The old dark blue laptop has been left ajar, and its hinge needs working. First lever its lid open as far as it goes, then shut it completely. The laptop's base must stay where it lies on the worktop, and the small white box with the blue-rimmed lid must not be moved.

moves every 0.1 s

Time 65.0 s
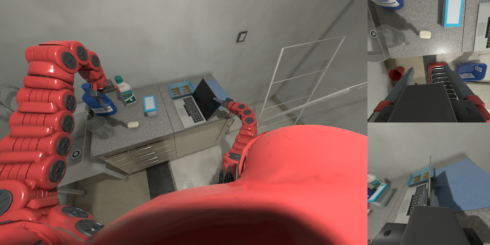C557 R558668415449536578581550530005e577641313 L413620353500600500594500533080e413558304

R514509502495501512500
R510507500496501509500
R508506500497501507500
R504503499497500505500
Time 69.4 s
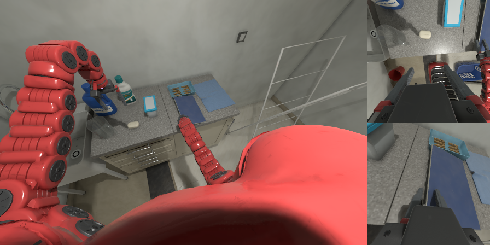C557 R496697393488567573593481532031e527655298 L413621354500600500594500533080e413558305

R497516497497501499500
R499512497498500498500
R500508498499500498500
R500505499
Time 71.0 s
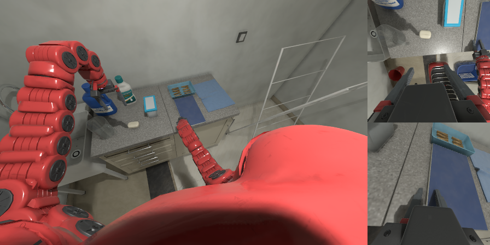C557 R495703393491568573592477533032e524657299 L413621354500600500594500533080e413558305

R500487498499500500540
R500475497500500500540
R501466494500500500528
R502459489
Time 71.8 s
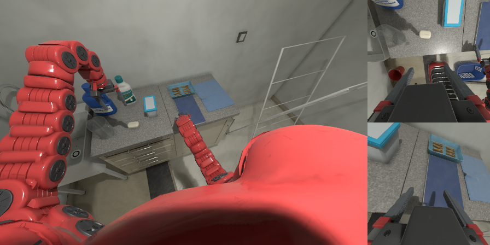C557 R495682386491569572592477533079e526651296 L413621354500600500594500533080e413558305

R502474487
R502483491
hold
hold
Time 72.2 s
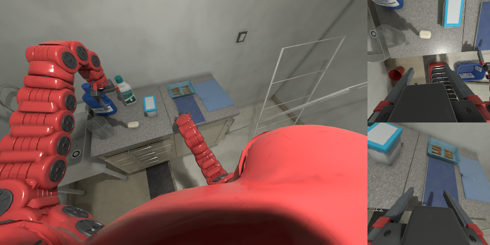C557 R496677384491569572592477533079e527649295 L413621354500600500594500533080e413558305

R501499499
hold
hold
hold
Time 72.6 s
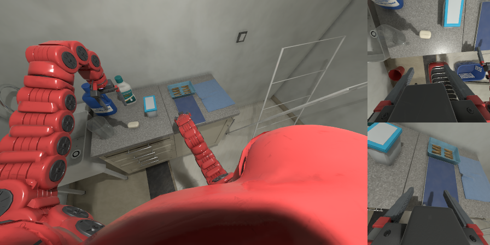C557 R496677384491569572592477533079e527649295 L413621354500600500594500533080e413558305

hold
hold
hold
hold
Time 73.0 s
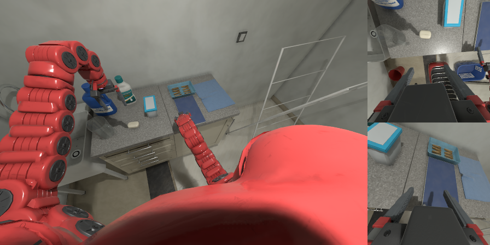C557 R496677384491569572592477533079e527649295 L413621354500600500594500533080e413558305

hold
hold
hold
hold
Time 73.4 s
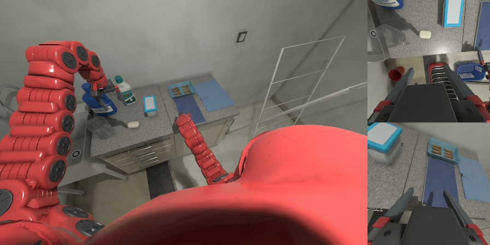C557 R496677384491569572592477533079e527649296 L413621354500600500594500533080e413558305

hold
hold
hold
hold
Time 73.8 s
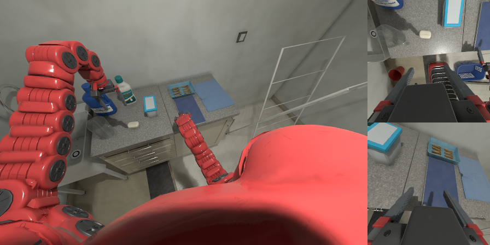C557 R496677384491569572592477533079e527649296 L413621354500600500594500533080e413558305

done
